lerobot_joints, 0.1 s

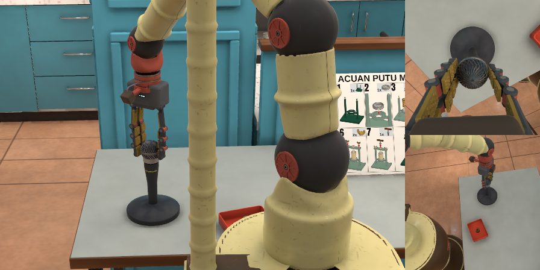R joints -36 10 33 93 0 44 65, 473 321 185, 0 0 -100, -49 -87 0, 50. Torso joints 247. Camera -925 199 855, 91 -1 -41, -1 -100 0
{"j1.pos": -35.9, "j2.pos": 10.4, "j3.pos": 32.7, "j4.pos": 92.7, "j5.pos": -0.1, "j6.pos": 43.9, "j7.pos": 65.1, "grip.pos": 38, "t1.pos": 247.0}

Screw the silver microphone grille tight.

{"j1.pos": -35.8, "j2.pos": 10.3, "j3.pos": 32.9, "j4.pos": 92.8, "j5.pos": 0.0, "j6.pos": 43.4, "j7.pos": 88.9, "grip.pos": 32, "t1.pos": 246.9}
